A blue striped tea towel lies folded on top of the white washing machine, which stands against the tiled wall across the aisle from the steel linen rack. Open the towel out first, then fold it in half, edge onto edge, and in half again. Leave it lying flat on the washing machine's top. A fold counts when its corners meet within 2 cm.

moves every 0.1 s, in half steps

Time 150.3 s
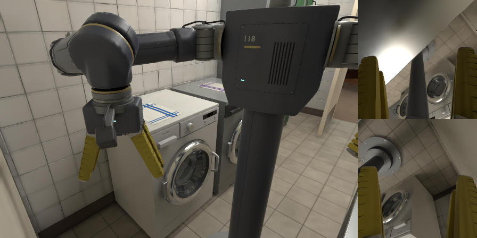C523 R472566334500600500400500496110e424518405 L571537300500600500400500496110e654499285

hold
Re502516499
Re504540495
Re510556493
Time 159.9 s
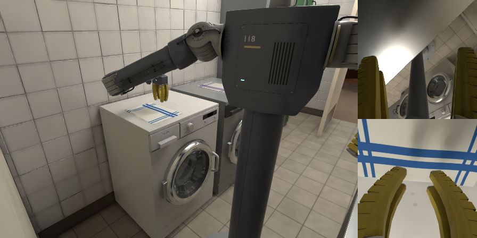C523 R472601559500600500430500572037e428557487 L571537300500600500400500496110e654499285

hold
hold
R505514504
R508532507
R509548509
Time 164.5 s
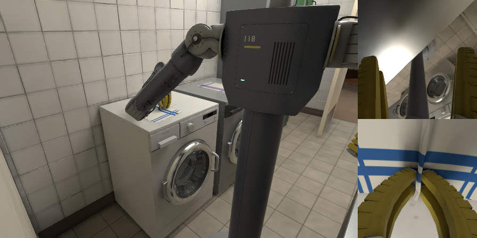C523 R477616564500600500431500572005e450588487 L571537300500600500400500496110e654499285

R527502522e558542524
R515502510
R505502504500500500500
hold
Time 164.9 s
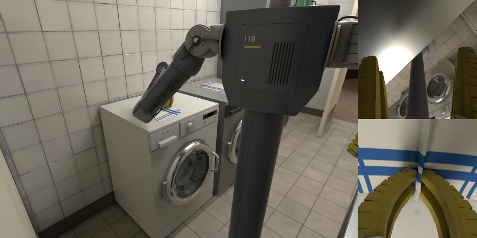C523 R480616566501600501431500572005e458593491 L571537300500600500400500496110e654499285

hold
R500502500
hold
R500502500502500499500
R500500500506500494500
R500498500510500490500
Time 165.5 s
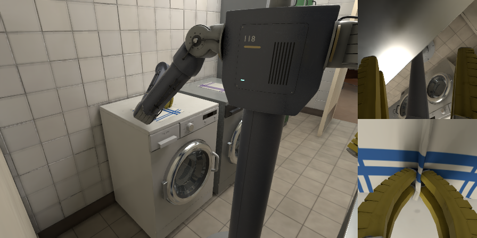C523 R480616566503600504431500572005e459594490 L571537300500600500400500496110e654499285

R503496501514500484500e524528473
R503494501519500481500e527530470
R501492502521500480500e533534469
R501492502517500482500
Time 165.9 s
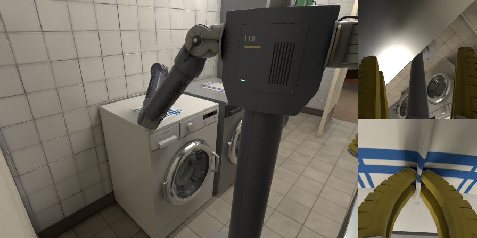C523 R480615567514598514431500572005e464600484 L571537300500600500400500496110e654499285

R500502500500500500500
hold
hold
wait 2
R500500500
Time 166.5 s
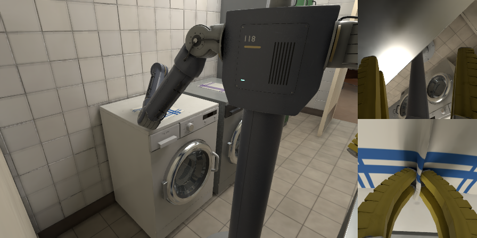C523 R480615567513598514431499572005e464600484 L571537300500600500400500496110e654499285

Re485490497
R498500501e469480494
Re461474491
Re460472492
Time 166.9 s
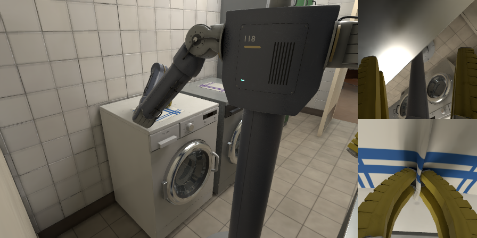C523 R480615567513598514431499572005e458596483 L571537300500600500400500496110e654499285

Re460470492
Re458466493
Re456462494
Re456460494
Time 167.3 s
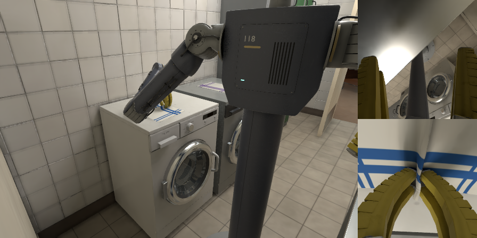C523 R480615567513598514431499572005e449589482 L571537300500600500400500496110e654499285

Re457456496
Re456454498
R500500500e456450498
Re457446500
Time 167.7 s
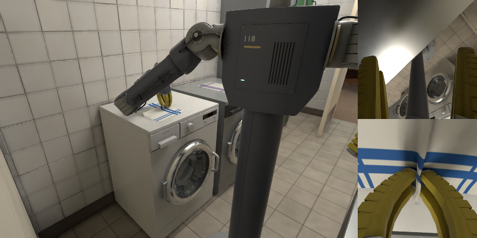C523 R480615567513598514431499572005e440579482 L571537300500600500400500496110e654499285

Re459442504
Re460438505
Re461436507
Re464434510
